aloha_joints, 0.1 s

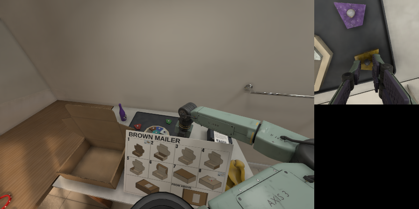R joints 73 106 -100 122 -81 73 68, 628 -95 788, 0 0 -100, -37 -93 0, 22. Torso joints 617. Base. Camera 242 9 1360, 79 9 -61, 11 -99 0
[1.270, 1.854, -1.739, 2.123, -1.408, 1.282, 1.185, 0.18, 0.617, 0.000, 0.000, 0.000]

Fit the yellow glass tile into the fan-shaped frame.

[1.263, 1.844, -1.759, 2.123, -1.430, 1.271, 1.195, 0.18, 0.617, 0.000, 0.000, 0.000]
